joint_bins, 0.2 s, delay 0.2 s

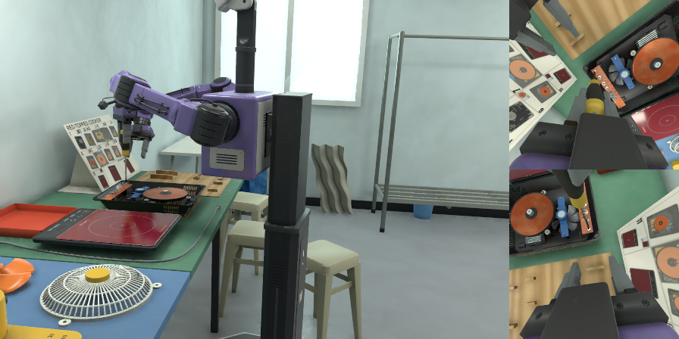R joints 110 45 54 77 -11 -80 -66, 569 -207 140, -10 57 -82, 98 18 0, 54. L joints 106 -7 79 53 -35 -109 -31, 544 -90 219, 0 0 -100, -82 57 0, 29. Torso joints 733. Base. Camera -405 1426 510, 27 -94 -22, -96 -29 4

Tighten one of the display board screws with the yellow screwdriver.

128 128 128 128 128 128 128 147 140 125 108 130 145 141 207 0 128 128 128 128
